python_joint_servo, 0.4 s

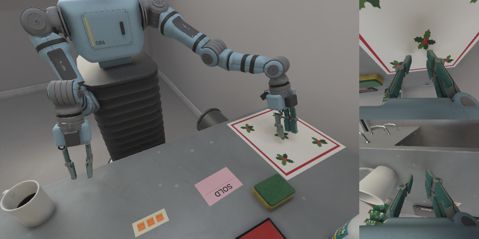R joints 24 -10 111 -21 -114 -10, 448 -210 57, 33 -17 -93, 3 99 -16, 30. L joints 56 28 37 19 -71 -24, 588 473 48, 42 11 -90, -1 99 12, 36. Torso joints 307. Camera 867 -75 504, -71 32 -63, 43 90 -3
right.servo_j([0.422, -0.174, 1.936, -0.373, -1.992, -0.170])
right.gripper.move(0.030)
left.servo_j([0.984, 0.489, 0.652, 0.323, -1.239, -0.410])
left.gripper.move(0.036)
torso.move(0.307)

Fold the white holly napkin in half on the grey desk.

right.servo_j([0.421, -0.173, 1.936, -0.372, -1.991, -0.170])
left.servo_j([0.965, 0.478, 0.586, 0.327, -1.155, -0.423])
